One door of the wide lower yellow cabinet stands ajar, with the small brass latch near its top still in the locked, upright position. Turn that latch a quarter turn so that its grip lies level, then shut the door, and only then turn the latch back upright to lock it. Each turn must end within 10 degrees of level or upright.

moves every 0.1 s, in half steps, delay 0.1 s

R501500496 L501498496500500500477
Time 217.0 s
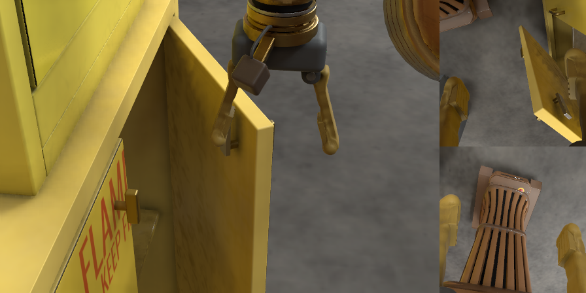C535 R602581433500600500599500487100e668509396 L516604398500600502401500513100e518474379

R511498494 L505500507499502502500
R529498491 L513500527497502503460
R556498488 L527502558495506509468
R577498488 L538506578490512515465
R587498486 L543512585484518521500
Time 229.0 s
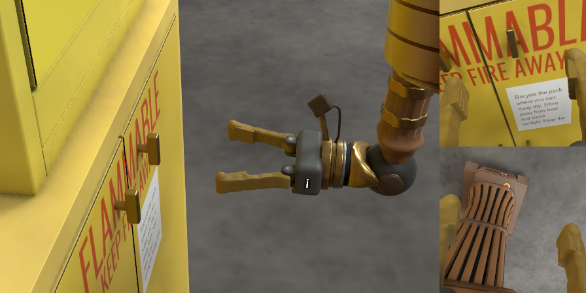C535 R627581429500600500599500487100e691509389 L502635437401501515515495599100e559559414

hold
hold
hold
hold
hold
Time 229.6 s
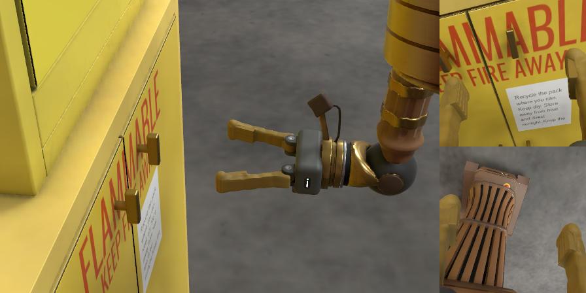C535 R627581429500600500599500487100e691509389 L502635437401500515515495599100e559559414

done
